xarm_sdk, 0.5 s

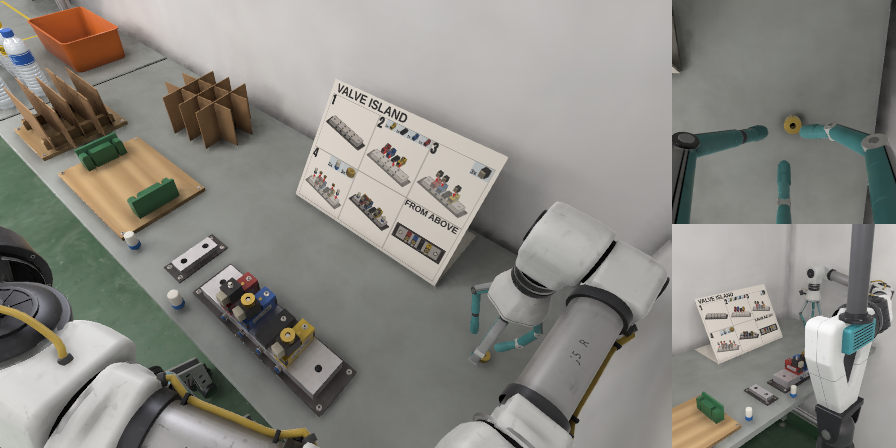R 532 -555 56, -1 1 -100, -51 -86 -1, 42, tips 0 -27 199, 24 13 200, -24 14 199. Base. Camera 134 -532 696, 51 42 -75, 65 -76 2
arm.set_servo_cartesian([532.5, -554.7, 56.1, -179.7, 0.7, -30.7])
arm.set_gripper_position(202)
arm.move_thumb(0.0, -27.1, 199.1)
arm.move_index(23.6, 13.4, 199.8)
arm.move_middle(-23.7, 13.7, 199.4)
base.move(0.0, 0.0, 0.0)

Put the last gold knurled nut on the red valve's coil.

arm.set_servo_cartesian([537.7, -565.1, 46.9, -179.8, 0.1, -30.3])
arm.move_thumb(0.0, -26.4, 199.0)
arm.move_index(23.3, 12.8, 199.4)
arm.move_middle(-24.0, 13.4, 199.9)
base.move(0.1, 0.1, 0.0)
